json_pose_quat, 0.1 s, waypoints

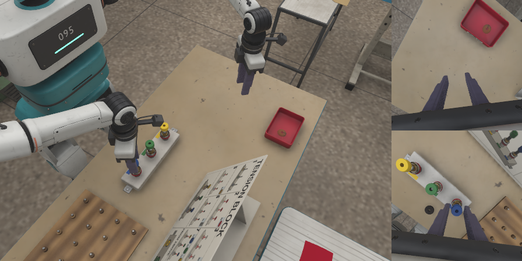R 417 -90 89, 0 0 -100, 61 -79 0, 37. L 534 338 130, 0 0 -100, 73 -68 0, 44. Base. Camera 801 -361 915, -30 48 -83, 82 58 3
{"right": {"position": [0.417, -0.090, 0.089], "rotation": [0.001, 0.946, 0.323, 0.001], "gripper": 0.037}, "left": {"position": [0.534, 0.338, 0.130], "rotation": [0.000, -0.916, -0.401, 0.000], "gripper": 0.044}, "base": [0.000, 0.000, 0.000]}

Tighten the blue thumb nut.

{"right": {"rotation": [0.001, 0.900, 0.436, 0.000]}, "base": [-0.001, 0.000, 0.000]}
